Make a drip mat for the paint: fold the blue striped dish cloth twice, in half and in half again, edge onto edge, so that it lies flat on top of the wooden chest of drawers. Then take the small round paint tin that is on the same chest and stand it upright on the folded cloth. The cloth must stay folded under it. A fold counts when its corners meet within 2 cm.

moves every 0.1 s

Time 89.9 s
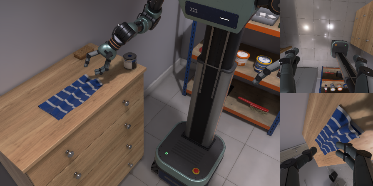C543 R443680484430569482569572509045t500468645i512531647m488530646e514660565 L602619376500600500420500560126t500575645i512426647m488426647e659527421

R494499495494517496500
R494500495494517496500
R494501496493517495500
R494500496493517495500
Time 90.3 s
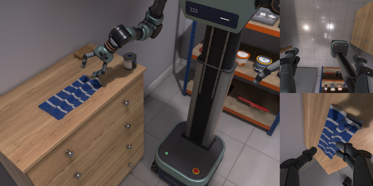C543 R440681482432573493573567484045t500468645i512531647m488530646e515665552 L602619376500600500420500560126t500575645i512426647m488426647e659527421

R493500496494517496500
R494501496494517496500
R494500496493517496500
R494500496493517496500
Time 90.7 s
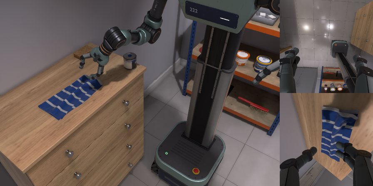C543 R437681479436577503569559459045t500468645i512531647m488530646e513666541 L602619376500600500420500560126t500575645i512426647m488426647e659527421

R494500496494517495500
R494501496494517495500
R494501496494517495500
R494501496493517495500
